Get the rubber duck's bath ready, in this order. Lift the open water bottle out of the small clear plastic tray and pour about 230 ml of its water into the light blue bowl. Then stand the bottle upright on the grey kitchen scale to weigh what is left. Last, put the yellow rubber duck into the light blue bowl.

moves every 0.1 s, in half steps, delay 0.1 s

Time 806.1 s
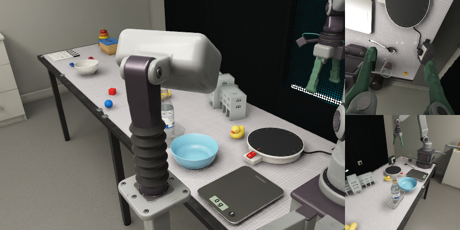C528 R601596470500600500583500556100

hold
R496502501
R492504503501498501500
R482508507504498504500
R471512513506496506500
R458518521506494508500
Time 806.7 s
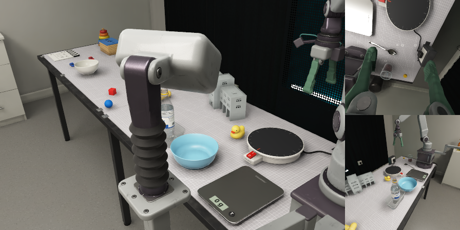C528 R598598472498600502582500558100

R444524526509492511500
R431528531512490514500
R423532534514490517500
R416536535516488518500
R413538538516488518500
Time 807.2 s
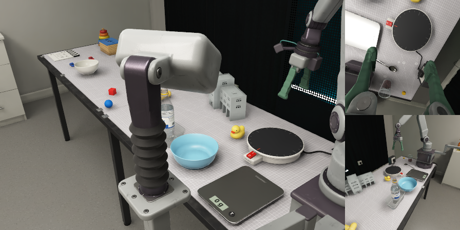C528 R579606480484598512576504565100

R412540540516488518500
R409540540516488518500
R409538540517488519500
R410536538517488519500
R412536540516488518500
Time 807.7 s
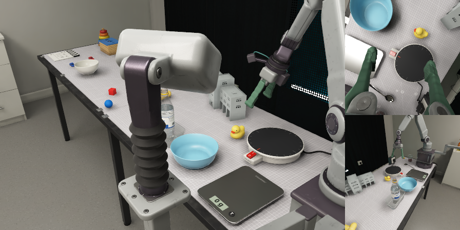C528 R554617491467591523567506574100

R410536541516486518500
R410536541517486519500
R410536541517488519500
R410536541517488519500
R410538541517488519500
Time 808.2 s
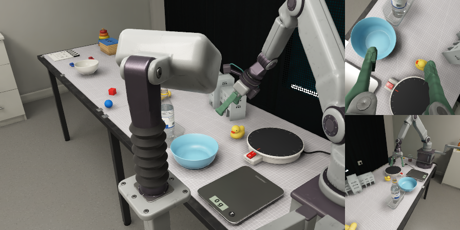C528 R530627501449581530557505582100

R412538540516488518500
R413536538516488518500
R421532535516488518500
R428526531514490517500
R441520527512492514500
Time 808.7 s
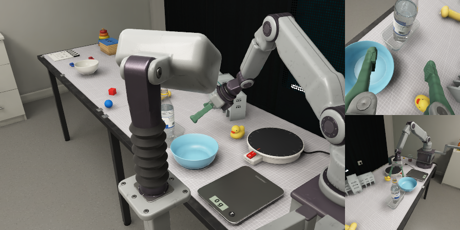C528 R510636510435569533548502588100

R452516521510494510500
R466510515507496507500
R479506510504498504500
R489504506503498503500
hold
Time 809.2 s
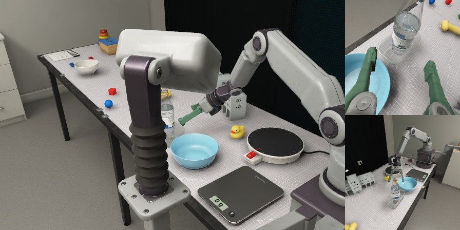C528 R500640514430562534544500590100

hold
hold
R494500503
R486504509
R472508515
R459512519
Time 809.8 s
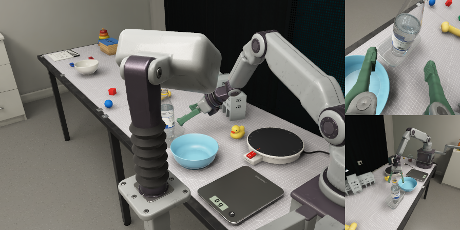C528 R498641515429562534543500590100

R451516522
R448516522
R448516522
R454516522
R462512519
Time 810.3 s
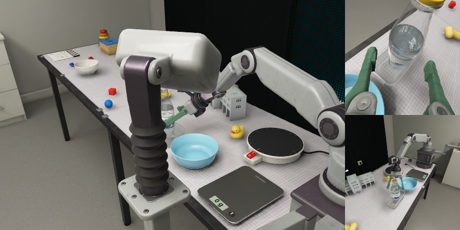C528 R486644520429562534543500590100

R472508515
R479506510
R486504506
hold
hold
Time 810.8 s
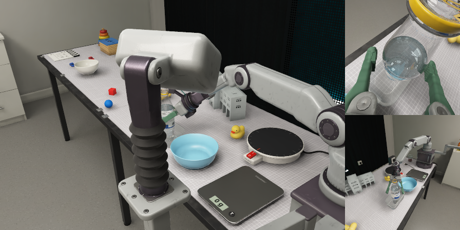C528 R478647524429562534543500590100

hold
R499500501500500500478
R496500501500500500460
R496502501500500500460
R499500501500500500467
hold
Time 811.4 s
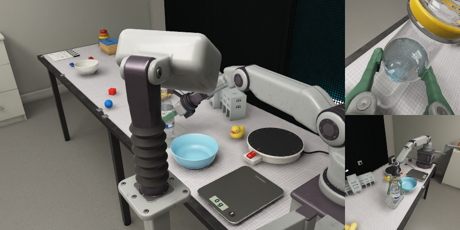C528 R478647524429562534543500590070

hold
hold
hold
hold
R500496500
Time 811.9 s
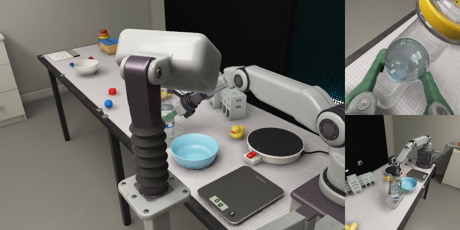C528 R478647524429562534543500590061

R500494500
R500486500
R499478501
R499474501
R501470499
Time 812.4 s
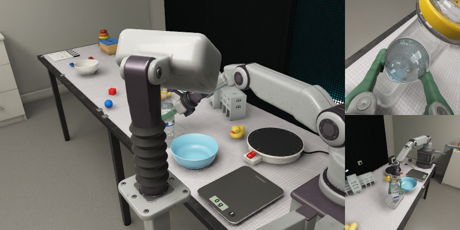C528 R478645524429562534544500590061

R500464500
R501464501
R500464500
R500464500
R500464500
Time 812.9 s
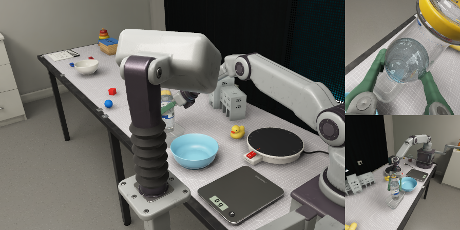C528 R478635524429562534544500590061

R501466499
R501468499
R501470496
R503472491500498500500
R504476487500496500500
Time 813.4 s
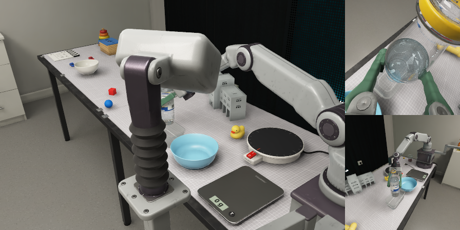C528 R478627524429562534543500590061

R507484484
R510490481500496500500
R511496477499494501500
R509498473499494501500
R509498470497494500500
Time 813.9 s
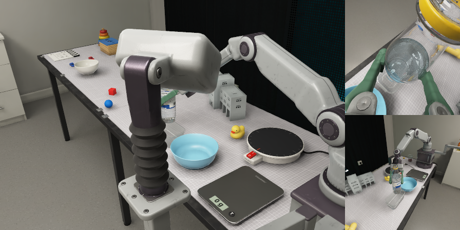C528 R480624518428562531540501592061

R512498467493494499500
R515498464492496500500
R515498462490496499500
R515498459489496500500
R516498457486496500500
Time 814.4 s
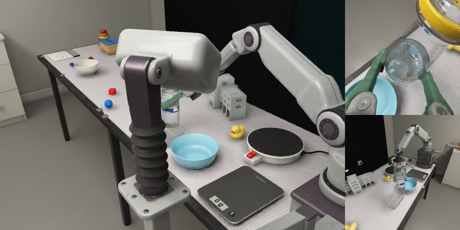C528 R483624510427563525536506593061

R518500456486496500500
R516500454484498499500
R516500454483500500500
R518500453482500499500
R519498454480500500500
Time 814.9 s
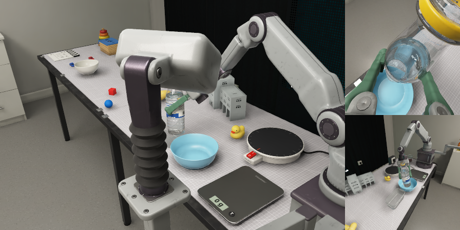C528 R487624498426566514534518592061

R520498453480498500500
R519500452480498500500
R519502452479500499500
R517504450479500499500
R518508453479500499500
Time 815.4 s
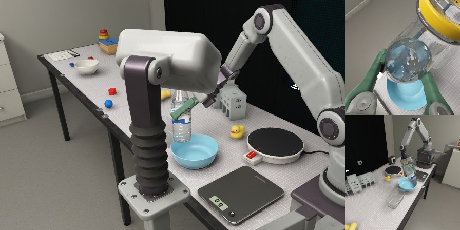C528 R493625484426568501534537586061

R518510453479500499500
R519512454479498499500
R518512456479498499500
R518516459479500499500
R516516460479500499500
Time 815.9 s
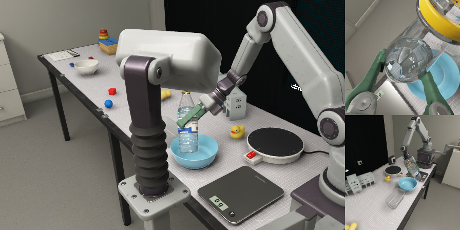C528 R498628471427567487534553578061

R515516462480500500500
R513516463480500500500
R514518466482500499500
R514518469482500499500
R512516470483500500500
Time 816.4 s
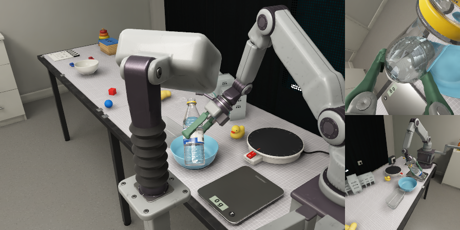C528 R502633461427564476535566567061

R511516474486500500500
R510514479487498499500
R508512483487498499500
R505512486489500500500
R504510490492500500500
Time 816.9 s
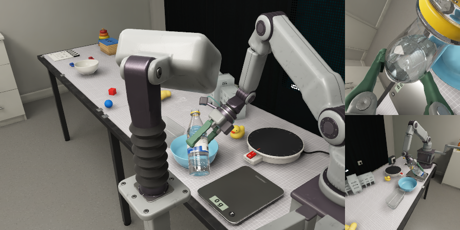C528 R504637456427561468534573559061

R504508493493500499500
R501504499494500500500
R500502500
hold
R500500500499500499500
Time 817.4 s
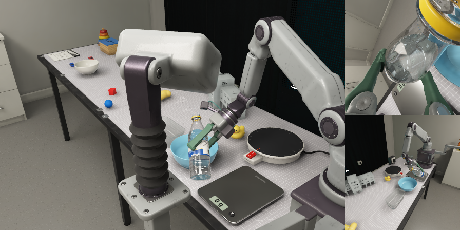C528 R505639454427558464534576555061

hold
hold
R501500499497500500500
R501502496494500500500
R501504496489500500500
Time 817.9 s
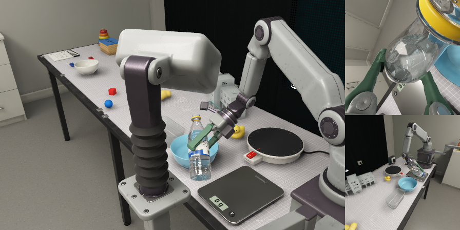C528 R505640454427558463535577553061

R500504494484500499500
R500506494483500500500
R500506494483500500500
R501506496482500499500
R501504496483500500500
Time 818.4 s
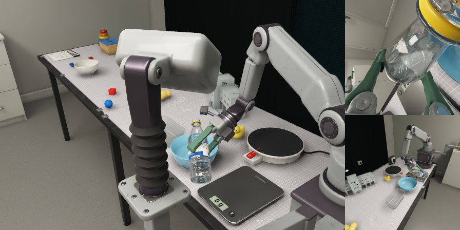C528 R504642452427553456535583543061

R501504496486502500500
R501502496487502499500
R500502497489500500500
R499502499492500500500
R499502499494500500500
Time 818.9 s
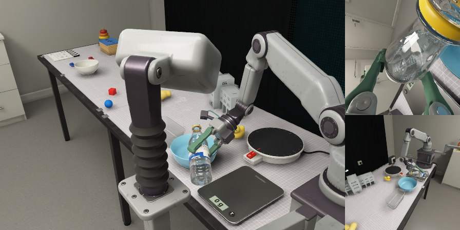C528 R505643451427547450535588532061

R500502497494500500500
R501500499494500500500
hold
R500498500497500500500
R500500500497500500500
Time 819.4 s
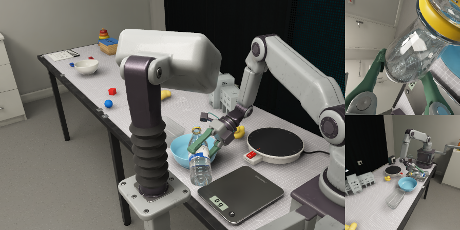C528 R505643451427545448535589528061

R500500500497500500500
R500500500497500500500
R500500500497500500500
R500500500497500500500
R500498500497500500500
